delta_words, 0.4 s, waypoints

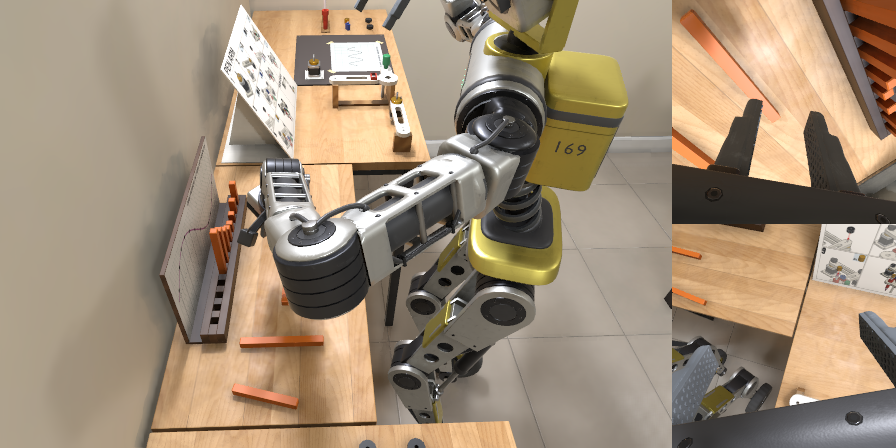R 85 392 1082, -51 82 -27, -47 -1 88, 110. L -119 658 648, -17 94 29, -68 -33 66, 34. Base. Camera 769, 0 69 72, 100 0 0

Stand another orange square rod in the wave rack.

R right 0 L right 15 down 11 away 6 tipaway 15 ccw 14 tipright 14 B500500500
